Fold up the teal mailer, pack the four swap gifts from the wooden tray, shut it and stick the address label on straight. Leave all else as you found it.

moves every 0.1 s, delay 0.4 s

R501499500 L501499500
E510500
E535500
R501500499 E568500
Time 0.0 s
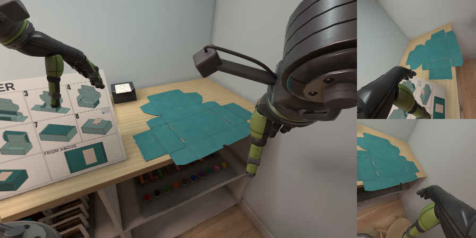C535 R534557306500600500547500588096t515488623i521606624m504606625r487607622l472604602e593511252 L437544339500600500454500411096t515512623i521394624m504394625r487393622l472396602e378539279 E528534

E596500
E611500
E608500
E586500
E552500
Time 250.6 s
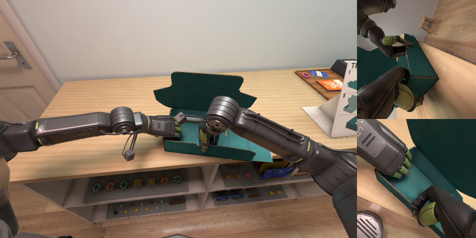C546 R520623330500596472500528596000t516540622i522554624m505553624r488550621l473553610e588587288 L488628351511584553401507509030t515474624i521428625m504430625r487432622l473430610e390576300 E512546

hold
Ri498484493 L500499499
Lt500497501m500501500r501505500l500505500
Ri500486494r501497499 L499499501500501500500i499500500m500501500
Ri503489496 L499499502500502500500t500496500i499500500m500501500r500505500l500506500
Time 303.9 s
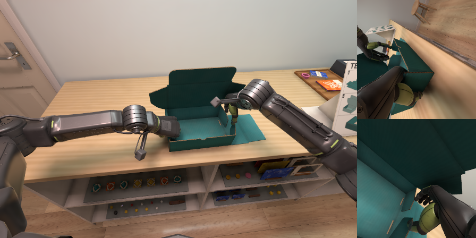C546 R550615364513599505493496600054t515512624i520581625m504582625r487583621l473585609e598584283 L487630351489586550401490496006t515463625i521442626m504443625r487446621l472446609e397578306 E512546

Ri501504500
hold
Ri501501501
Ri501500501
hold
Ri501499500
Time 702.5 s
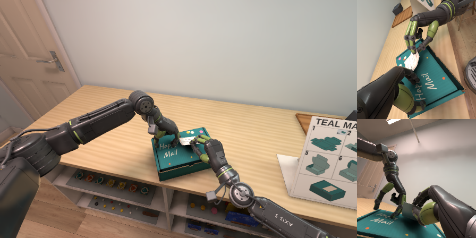C542 R512620346440543567502417555000t516545621i523555624m506554624r490543556l478542551e600618254 L484628354481598494407480468050t515486624i524421626m506421625r490460566l478461560e412580304 E500541

R498491504
R498491505502500500500t501512495i499492498m500493497
R498491504503500501500
R499490503504500501500 Li500499500
R500489502504500501500t501514495
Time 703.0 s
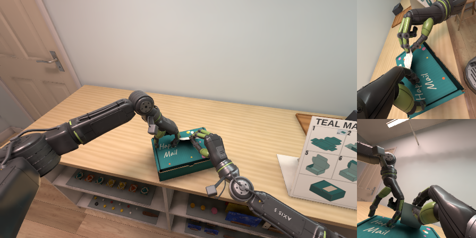C542 R511615349439540569503415552000t516545621i523555624m506554624r490543556l478542551e599618256 L484628354481598494407480468050t515486624i524421625m506421625r490460566l478461560e412580304 E500541

R500489501505500501500
R499492501504500501500
R499496500t501514494i498491497m499492496
Li500498500
hold
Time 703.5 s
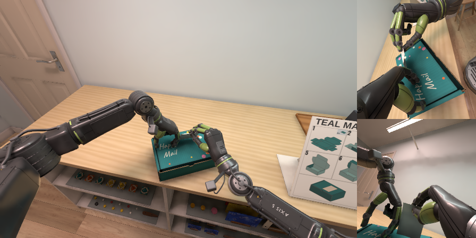C542 R511610352439535571504412547000t516544622i523555625m506554625r490543556l478542551e598618258 L484628354481598494407480468050t515486624i524421625m506421625r490460566l478461560e412580304 E500541

hold
L493499496
L487498493
L488496494
L492493497i500501500
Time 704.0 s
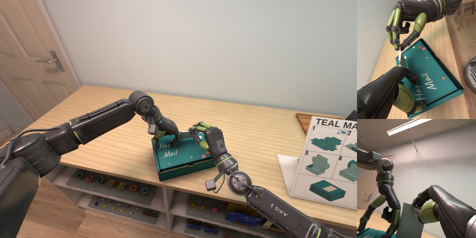C542 R511609352438533572505411545000t516545622i523555626m506554625r490543556l478542551e597619258 L484629354481598494407480468051t515486624i524421625m506421625r490460566l478461560e412580304 E500541

L496491501500500499500
L499490504i500502500
L501490508500500499500i500501500
L502489512501500499500
L503487517501500498500
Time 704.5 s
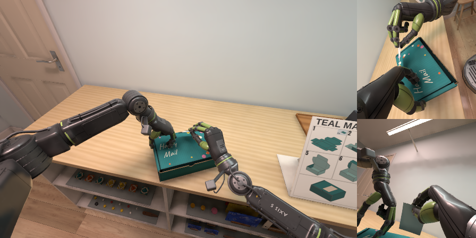C542 R511609352438533572505411545000t516545622i523555626m506554625r490543556l478542551e597619258 L480627352481598494407480468051t515486624i524419625m506421625r490460566l478461560e408579302 E500541

L503486519
L502491512
hold
hold
hold
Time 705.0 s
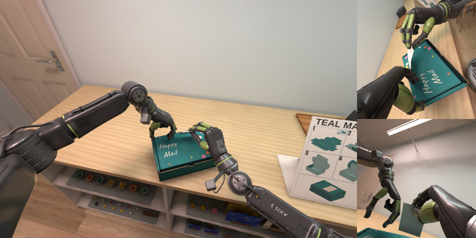C542 R511609352439533572505411545000t516545622i523555626m506554625r490543556l478542551e597619258 L481621359484598494407483468051t515486624i524420625m506421625r490460566l478461560e411577304 E500541

R499504502503495499500e504495507
R500510505505490497500 L500499499e500497501
R500511504505493498500
R500508500504497500500
R499506498
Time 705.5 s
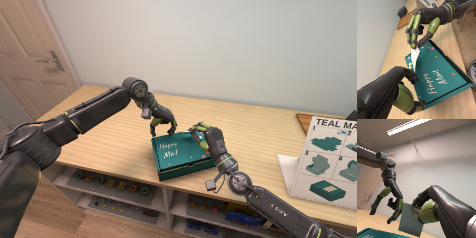C542 R511609352438533572505411545000t516545622i523555626m506554625r490543556l478542551e597619258 L481620361484598494407483468051t515486624i524420625m506421625r490460566l478461560e413576306 E500541

R499506497501500500500
R500508495
R502509492
R502510491499500500500 L503500499
R502510491498500500500 L507500500
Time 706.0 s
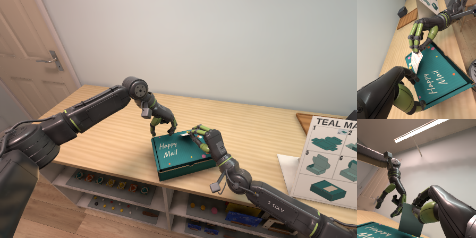C542 R511613353432529568499408538000t516545622i523555626m506554625r490543556l478542551e600614263 L481619361484598494407483468051t515486624i524420625m506421625r490460566l478461560e413574306 E500541

R502510492497500499500 L511500501
R502509493496500498500 L515501502
R501508494495500498500e499502492 L520502501
R500508495495500499500t501515493i499491496m500493497 L522502501
R500507497495500499500 L525503501
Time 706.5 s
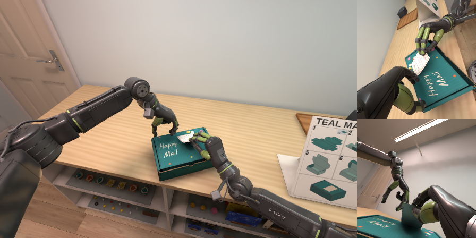C542 R512620349433530567499408540000t516545622i523555626m506554625r490543556l478542551e601614261 L483620362484598494407483468051t515486624i524420625m506421625r490460566l478461560e414574306 E500541

R500506498495500498500 L524504502
R500503498497500499500 L515501501
L504499499
hold
hold
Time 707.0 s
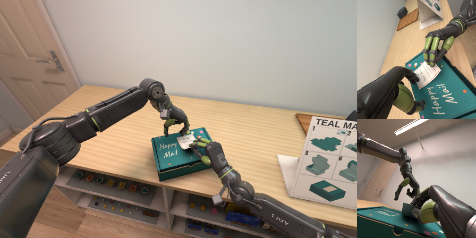C542 R512625347433538564496413548000t516545622i524555625m506555625r490543556l478542551e601616257 L495622363483598494407482468051t515486624i524420625m506421625r490460566l478461560e424575309 E500541

hold
hold
R499498499500501500500 L500501499
R499498500500502500500 L500504499
R499498500500502500500 L501506499
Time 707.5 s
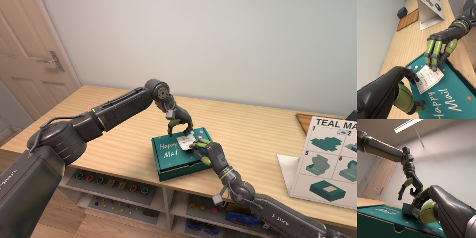C542 R512626347434540563496413550000t516545622i524555625m506555625r490543556l478542551e602616256 L497622363483598494407482468051t515486624i524420625m506421625r490460566l478461560e427575310 E500541

R499498500500502500500 L501505499
L501502499
hold
L499499499
hold
hold
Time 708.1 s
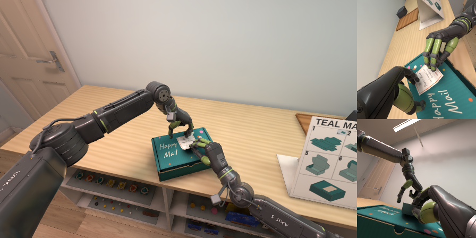C542 R512626347435540565497413550000t516545622i524555625m506555625r490543556l478542551e600618255 L498625364484598494407483468051t515486624i524420625m506421625r490460566l478461560e428577310 E500541

Rt502515493m499491496
R498499498
hold
hold
hold
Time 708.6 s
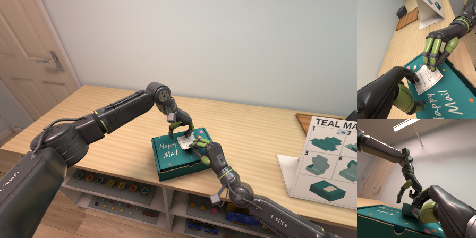C542 R512626347436540565497413550000t516545622i524555625m506555625r490543556l478542551e600618255 L498625363484598494407483468051t515486624i524420625m506421625r490460566l478461560e428577310 E500541

R498499499500501500500
R497499499500502500500
R496499498
R497498499500501500500
R498498499 L499501499
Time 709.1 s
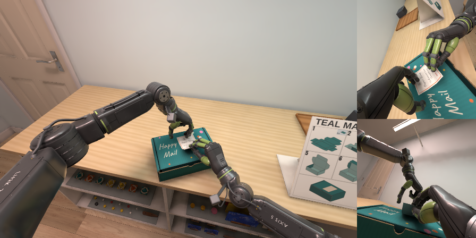C542 R512626347436540565497413550000t516545622i524555625m506554625r490543556l478542551e600618255 L498625363483598494407482468051t515486624i524420625m506421625r490460566l478461560e428577310 E500541

L500503499
L500505499
L499505498
L499504498
L500503499
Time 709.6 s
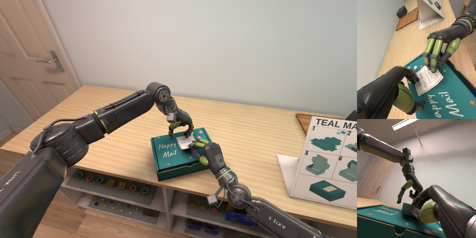C542 R511626347437540567499414550000t516545622i524555625m506554626r490543556l478542551e598620254 L498625364484598494407483468051t515486624i524420625m506421625r490460566l478461560e428577310 E500541

L500502499
L500502499
L500502498
L499503498
hold
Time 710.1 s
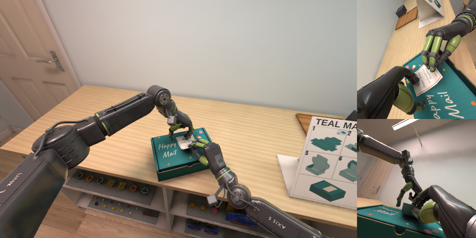C542 R511626347437540567499414550000t516545622i524555625m506554626r490543556l478542551e598620254 L498628363483598494407482468051t515486624i524420625m506421625r490460566l478461560e428578309 E500541

hold
Lm500498501
hold
Li501498501
hold
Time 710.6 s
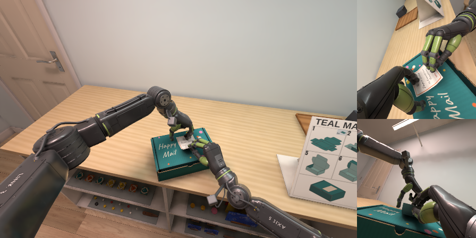C542 R511626347437540567498414550000t516545622i524555625m506554626r490543556l478542551e598620254 L499629364484599495407483468050t515486624i523422625m506422625r490460566l478461560e428579310 E500541

Rt501512495i498494498m500493496 Lm501497501
R500496500t500504498i499498499m500498498
R501492501t500499500i500501500m500501500 Li501497500
R501492502t500497500i501503500m499503500 Li500497500
R501494502t500499500i500501500m500501500 Lm500497500
R501494501t500498500i500503500m500502500 Li500497500
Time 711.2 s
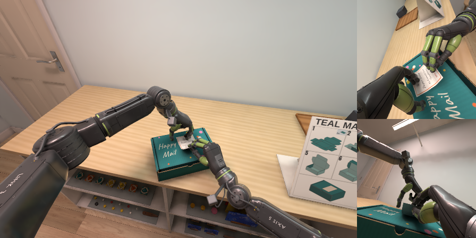C542 R511626347437540567498414550000t516545622i524555625m506555625r490543556l478542551e598620254 L499629364484599495407484467050t515486624i524422626m506421625r490460566l478461560e428579310 E500541

R500495501t499489501i500509500m500510500r500499502l500499501
R501497498t498486501r500497503l501498505
R501499495t498484501m500507500r500499505l500499504
R501500494t498488500r500499503l501498504 Lm500498501
R502499493t499492500r500500502l500499504
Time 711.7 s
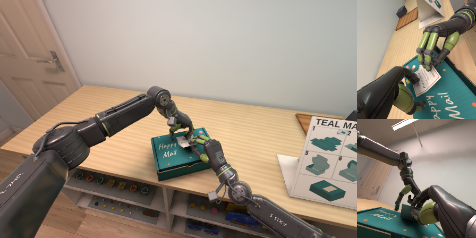C542 R512623349437540567498414550003t517540623i524558625m506558625r490543556l478542551e598619254 L499629364484599495407484468051t515486624i524421625m507420625r490460566l478461560e428579310 E500541

R502499492r500499505l501499504
R501499492t501500500 Lm499498501
R501499492t502502500r500500504
R501499492t502504500
Rt503505500r500500501
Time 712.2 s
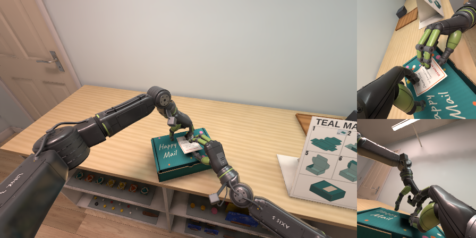C542 R512623347437540567498414550031t513520624i524566625m506566625r490541561l478539557e599619253 L499629363485599495407484468051t515486624i524421625m507421625r490460566l478461560e428579309 E500541

Rt503505500
Rt503505500
Li499499501m500498501
Rt503503500
hold
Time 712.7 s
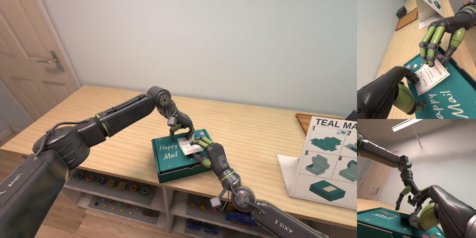C542 R513623344437540567499413550028t513523624i524566625m506566625r490540566l479539559e600619251 L499629363485599495407484468051t515486624i524420625m506420625r490460566l478461560e428579309 E500541

Li499499500
hold
L497506499
Li499500499m501499500
L497507500
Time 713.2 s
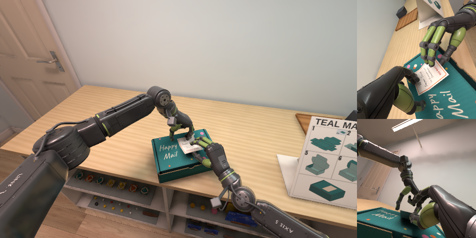C542 R513623344437540567499413550024t515528624i524566625m506566625r490540566l479539559e600619251 L499629364485599495407484468051t515486624i524420626m506420626r490460566l478461560e428579310 E500541

Rt502500500
R499500498
Rt499500500 Li500499501
R500499498 Lm500497502
R500499498
